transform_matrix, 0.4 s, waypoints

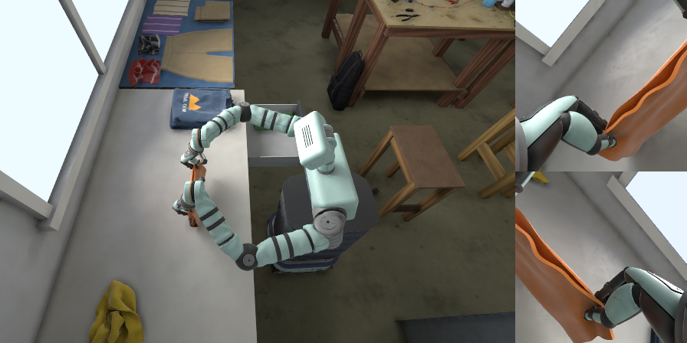R 639 -118 944, -20 0 -98, 98 -3 -20, 5, tips 14 20 105, 18 39 104, 3 38 105. L 648 92 942, -21 1 -98, -98 4 21, 3, tips 14 -23 105, 18 -39 104, 3 -39 106. Base. Camera 454 526 1932, -9 -53 -85, -100 7 6
right matrix: 0.033 0.978 -0.204 0.639 0.999 -0.034 -0.002 -0.118 -0.009 -0.204 -0.979 0.944; gripper: 0.005; thumb: 0.014 0.020 0.105; index: 0.018 0.039 0.104; middle: 0.003 0.038 0.105
left matrix: -0.036 -0.977 -0.208 0.648 -0.999 0.035 0.009 0.092 -0.002 0.208 -0.978 0.942; gripper: 0.003; thumb: 0.014 -0.023 0.105; index: 0.018 -0.039 0.104; middle: 0.003 -0.039 0.106
base: 0.000 0.000 0.000

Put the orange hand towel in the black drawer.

right matrix: 0.098 0.984 -0.146 0.575 0.995 -0.097 0.010 -0.125 -0.004 -0.146 -0.989 0.960; gripper: 0.000; thumb: 0.018 0.062 0.085; index: 0.014 0.016 0.090; middle: 0.005 0.026 0.097
left matrix: -0.108 -0.984 -0.145 0.603 -0.994 0.107 0.015 0.087 0.001 0.145 -0.989 0.961; gripper: 0.000; thumb: 0.017 -0.063 0.086; index: 0.013 -0.016 0.090; middle: 0.005 -0.026 0.098
